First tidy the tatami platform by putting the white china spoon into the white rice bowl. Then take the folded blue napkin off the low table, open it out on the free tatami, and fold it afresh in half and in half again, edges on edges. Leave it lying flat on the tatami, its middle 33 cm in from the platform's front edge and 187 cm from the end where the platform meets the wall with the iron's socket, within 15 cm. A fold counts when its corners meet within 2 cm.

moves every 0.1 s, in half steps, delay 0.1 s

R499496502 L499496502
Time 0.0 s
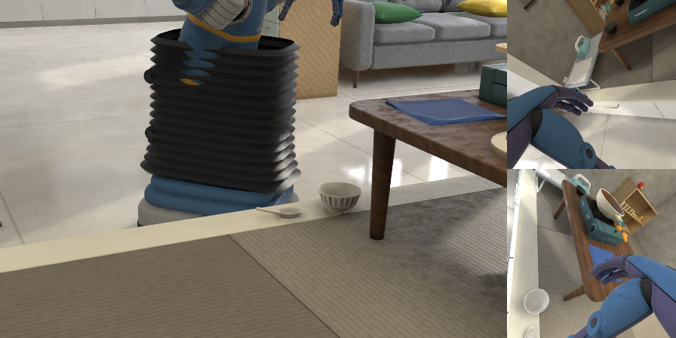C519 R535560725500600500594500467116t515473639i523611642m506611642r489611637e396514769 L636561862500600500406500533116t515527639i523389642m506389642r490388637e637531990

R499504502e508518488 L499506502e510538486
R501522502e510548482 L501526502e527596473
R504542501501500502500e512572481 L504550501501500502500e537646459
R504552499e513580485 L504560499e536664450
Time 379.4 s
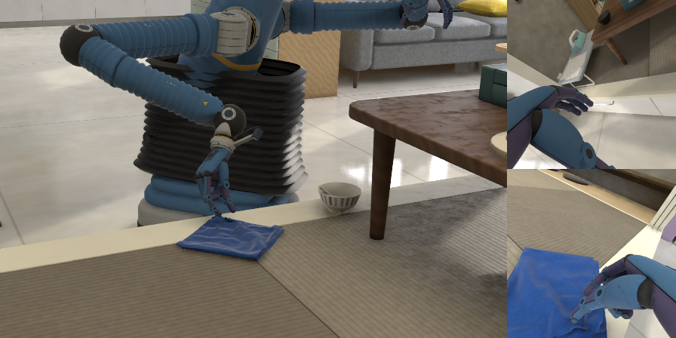C519 R486674688531589468426501433013t516522644i515565643m505534581r491532570e382587771 L636580862500600500406500533116t515527639i523389642m506389642r490388637e649586973

R478508516476512474500
R480510517476512474500
R483508514479510479500e476542532
R488504511486506485500e484548526
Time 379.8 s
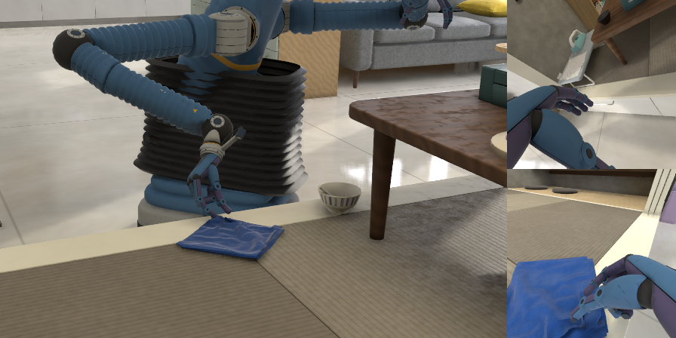C519 R482676690543576451421504439013t516522644i515565643m505534581r491532570e375592779 L636580862500600500406500533116t515527639i523389642m506389642r490388637e649586973

R494500507492504491500e491538516
hold
R499496502498500499500
Rm500501500
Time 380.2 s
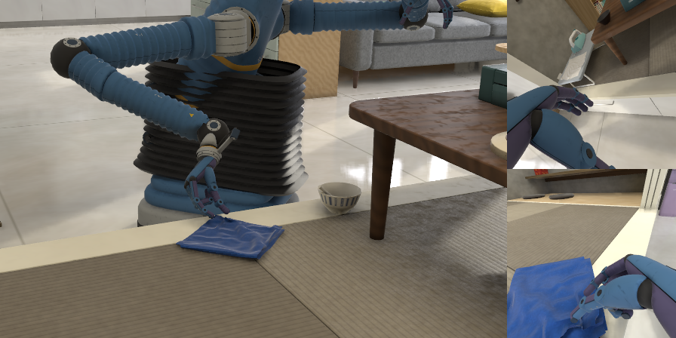C519 R481676691545571446420506440013t516522644i515565643m505534581r491532570e372599784 L636580862500600500406500533116t515527639i523389642m506389642r490388637e649586973

Rt499497500
hold
R499500502
R499504502
R499510502499500502500
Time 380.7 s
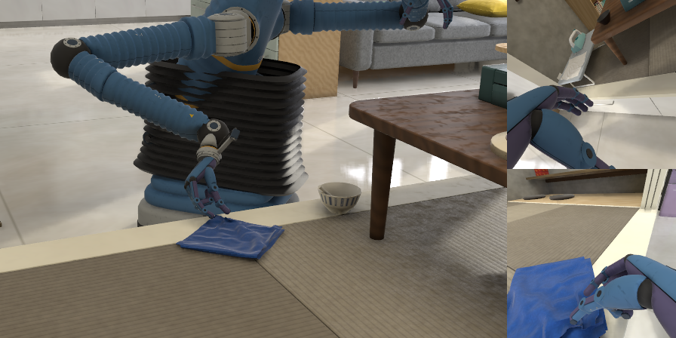C519 R481677691545571446420505440015t516519644i515565643m505534581r491532570e372599784 L636580862500600500406500533116t515527639i523389642m506389642r490388637e649586972

R499514502497500503500
R499518502
R499518502498500501500
R499512502t499500500i500499500e506516493
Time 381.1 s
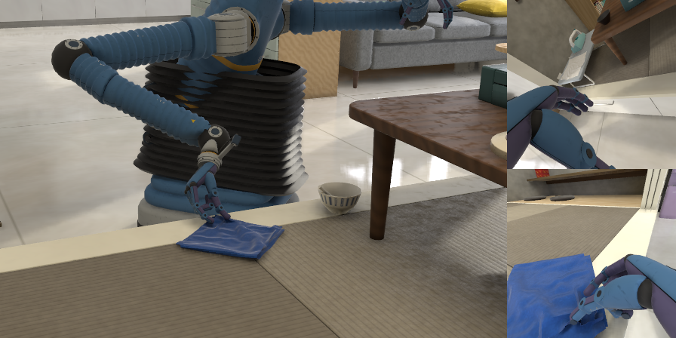C519 R481681691544570445420503440015t516519644i515565643m505534581r491532570e373600783 L636580862500600500406500533116t515527639i523389642m506389642r490388637e649586973

R499506502499500502500e504528499
Ri500498500
R499498502m501500500
Rt499505500i500494498m501500498r500500499
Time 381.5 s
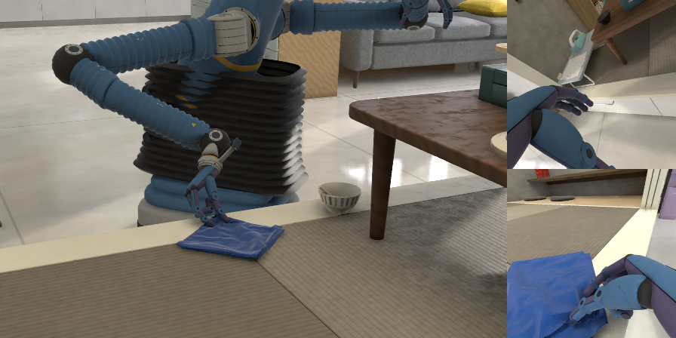C519 R481682691544571444420502440014t516520645i515564643m505534581r491532570e373603783 L636580862500600500406500533116t515527639i523389642m506389642r490388637e649586972

Rt500510500i501490496m501500496r500500496
Rt499510500i501491497
Rt498506500i500495499m501500496r500500496
Ri500499501m500500496r500501496
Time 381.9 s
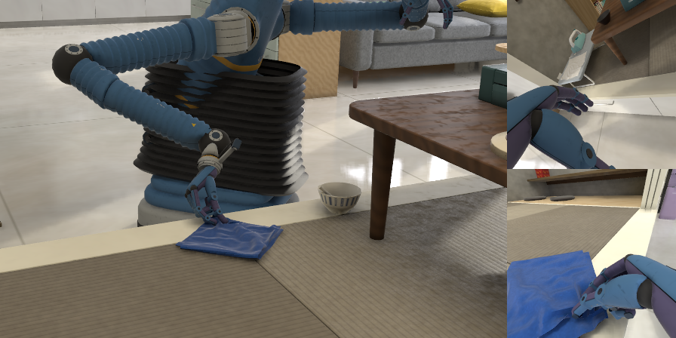C519 R481683691544571444420502440001t517528645i516554639m506534578r491532567e373603783 L636580862500600500406500533116t515527639i523389642m506389642r490388637e649586972

Rt498504500i500497500m500500496
Rt498500499i499504502m500500503r500499506
Rt498503499i499501502r500499507
Ri499499502
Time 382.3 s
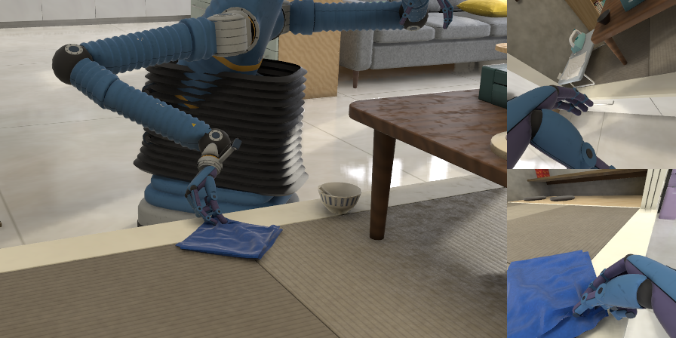C519 R481683691544571444420502440001t517529644i515556641m506534578r492531568e373603783 L636580862500600500406500533116t515527639i523389642m506389642r490388637e649586972

Rt498505499
Rt498505500i500494500
Rt498505499i500494499
Rt498505499i500494499
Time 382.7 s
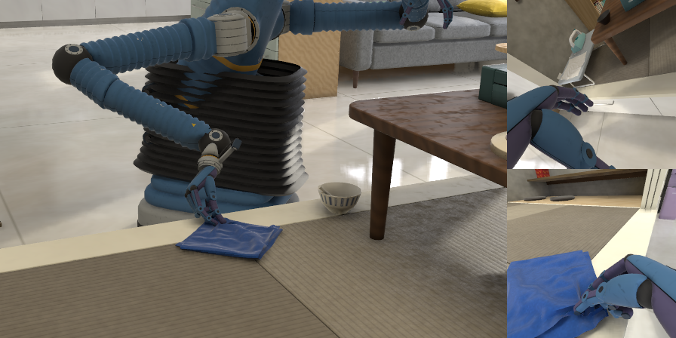C519 R481683691544571444420502440000t517533644i515552643m506535579r491531570e373603783 L636580862500600500406500533116t515527639i523389642m506389642r490388637e649586972

Ri500494500
Rt498505499
Rt498501500i500498499
Rt499505500i501493497m500499500r500500499
Rt499510499i502489495m500499496r500500496
Rt499511499m500500496
